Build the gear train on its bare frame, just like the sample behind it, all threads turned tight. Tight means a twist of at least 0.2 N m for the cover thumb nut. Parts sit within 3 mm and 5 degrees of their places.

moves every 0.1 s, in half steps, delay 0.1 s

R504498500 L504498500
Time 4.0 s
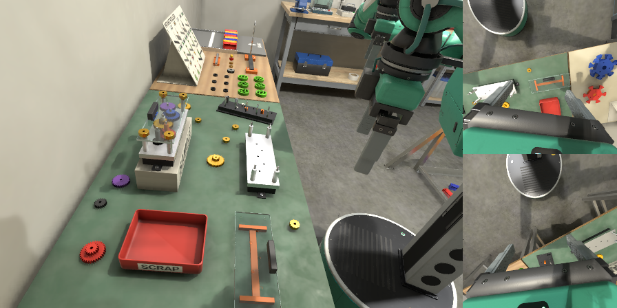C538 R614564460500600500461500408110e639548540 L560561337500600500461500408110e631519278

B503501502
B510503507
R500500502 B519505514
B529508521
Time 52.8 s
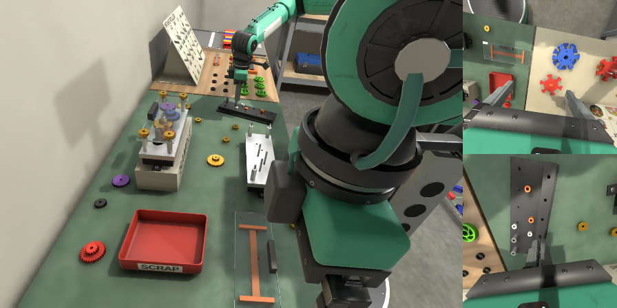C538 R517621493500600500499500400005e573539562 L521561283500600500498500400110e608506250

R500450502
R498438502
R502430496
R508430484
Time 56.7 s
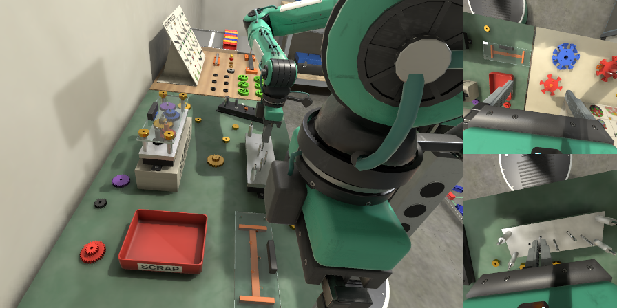C538 R538619421500600500499500400005e531556513 L521561283500600500498500400110e608506250

R502510500
R502512502
R502510502
R502508502
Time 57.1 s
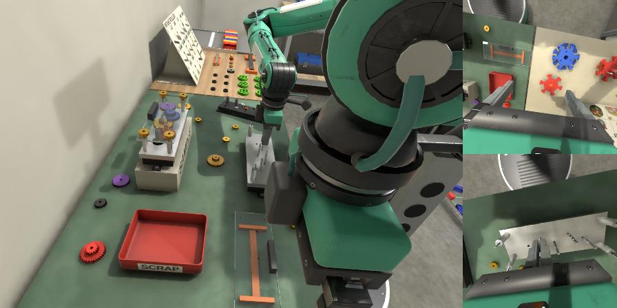C538 R538621420500600500499500400005e531557513 L521561283500600500498500400110e608506250

R502508502
R502506502e496496498
Re496494498
hold
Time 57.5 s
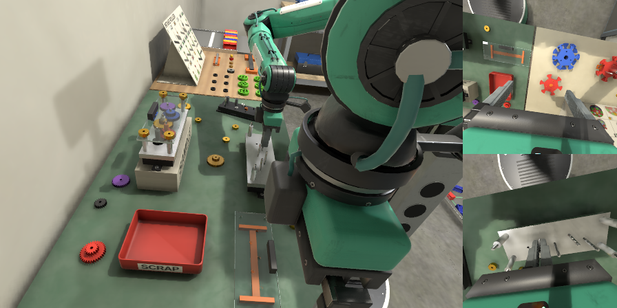C538 R538622420500600500499500400005e531557512 L521561283500600500498500400110e608506250

hold
R502502502500500500515
hold
hold
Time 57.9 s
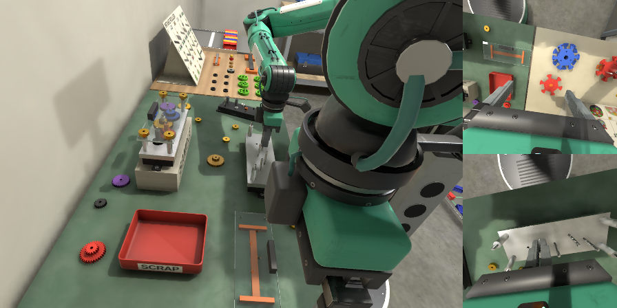C538 R538622420500600500499500400006e531557512 L521561283500600500498500400110e608506250

hold
hold
hold
R502484502
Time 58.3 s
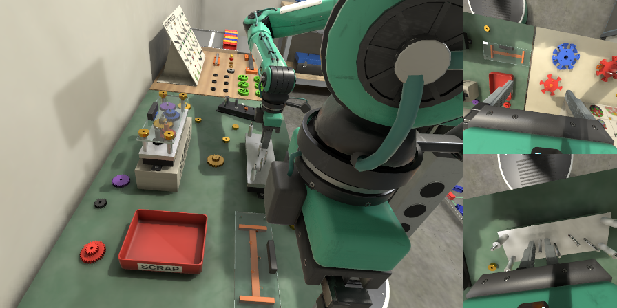C538 R538623420500600500499500400020e531557512 L521561283500600500498500400110e608506250

R502466502
R502450504
R502442510
R495446528
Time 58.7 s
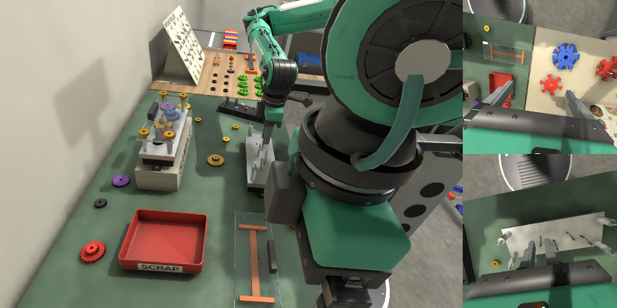C538 R538617420500600500499500400020e530554513 L521561283500600500498500400110e608506250

R485454548
R476474571
R468488585500500500504e538468581
R465496591e544468581
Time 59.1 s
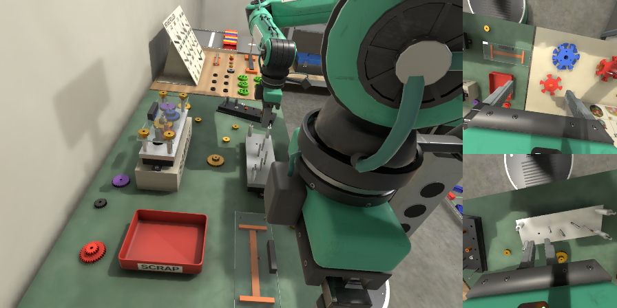C538 R535608430500600500499500400020e533548523 L521561283500600500498500400110e608506250

R465496589500500500497
R467498587
R469500589
R469498589
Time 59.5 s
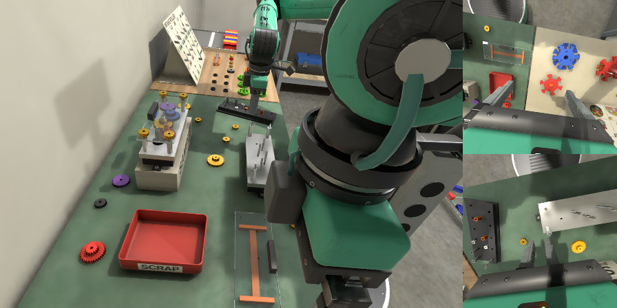C538 R527607448500600500499500400021e544542539 L521561283500600500498500400110e608506250

R467498587
R466500585e547476545
R466500585
R466498585
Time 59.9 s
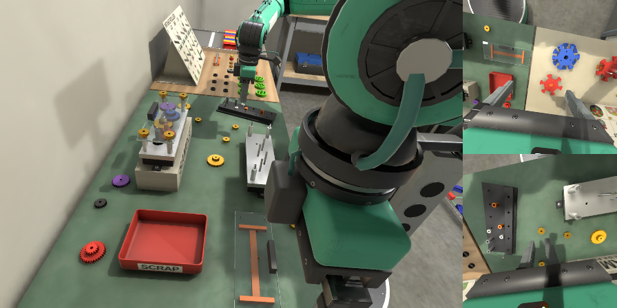C538 R520607466500600500499500400021e555538551 L521561283500600500498500400110e608506250

R464498585500500502504
R464498585
R466500585502500500497
R472514571
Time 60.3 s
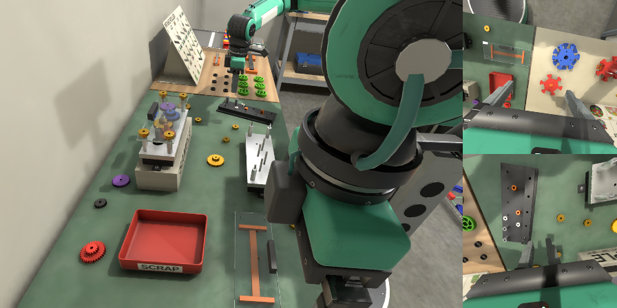C538 R512607484500600500499500400025e565535559 L521561283500600500498500400110e608506250

R480534553
R489554528e500510498
R494564512
R500560502
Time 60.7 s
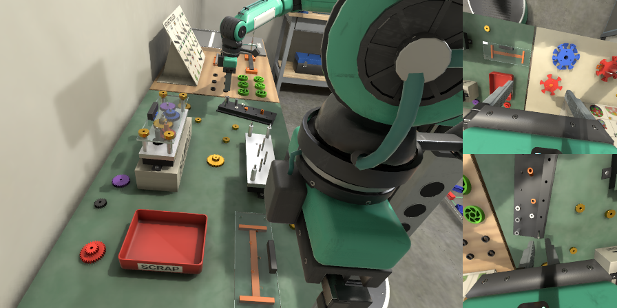C538 R507614496500600500499500400022e569535561 L521561283500600500498500400110e608506250

R504550500
R504536502
R504524502
R502512502
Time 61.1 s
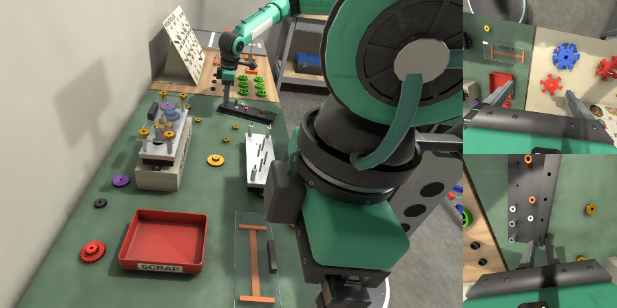C538 R507625496500600501499501400022e567539559 L521561283500600500498500400110e608506250

hold
hold
hold
R502498502500500500478
hold
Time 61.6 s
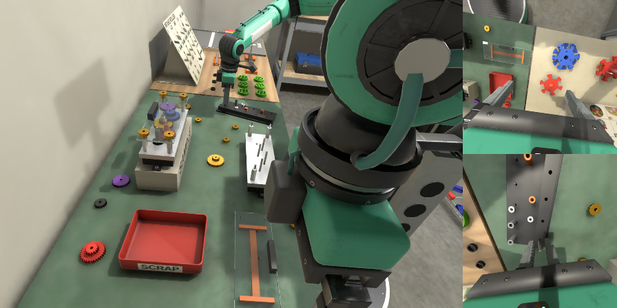C538 R507627496500600501499501400022e567540559 L521561283500600500498500400110e608506250

hold
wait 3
R502498500
R500496500
R500492500
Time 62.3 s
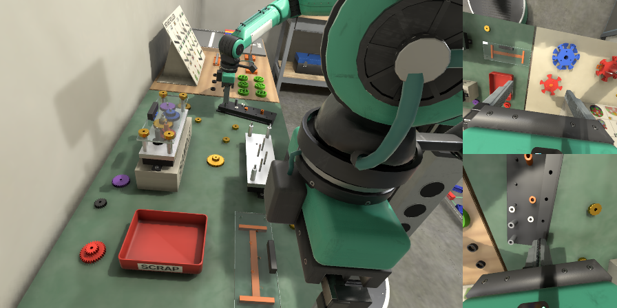C538 R507627496500600501499501400005e567540559 L521561283500600500498500400110e608506250

R502490500
R502488500
R502484500
R502478500
